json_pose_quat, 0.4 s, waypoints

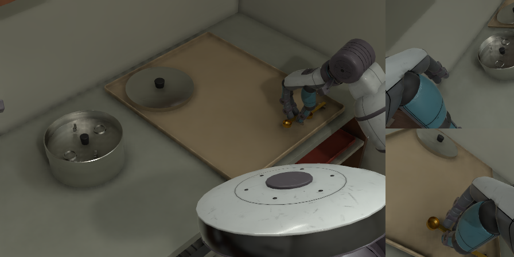R 389 -661 53, 0 0 -100, 96 -28 0, 6, tips 22 45 153, 30 71 154, 6 71 155. L 806 6 264, 0 1 -100, -71 70 0, 119, tips 21 14 152, 30 -130 154, 6 -130 154. Base. Camera 23 497 1047, 38 -64 -66, -86 -51 0
{"right": {"position": [0.389, -0.661, 0.053], "rotation": [0.001, -0.800, -0.600, 0.000], "gripper": 0.006, "thumb": [0.022, 0.045, 0.153], "index": [0.030, 0.071, 0.154], "middle": [0.006, 0.071, 0.155]}, "left": {"position": [0.806, 0.006, 0.264], "rotation": [0.001, -0.385, 0.923, 0.002], "gripper": 0.119, "thumb": [0.021, 0.014, 0.152], "index": [0.030, -0.130, 0.154], "middle": [0.006, -0.130, 0.154]}, "base": [0.000, 0.000, 0.000]}

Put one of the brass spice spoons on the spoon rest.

{"right": {"position": [0.389, -0.661, 0.055], "rotation": [0.002, -0.800, -0.600, 0.000], "gripper": 0.000, "thumb": [0.023, 0.052, 0.151], "index": [0.030, 0.067, 0.153], "middle": [0.006, 0.068, 0.154]}}
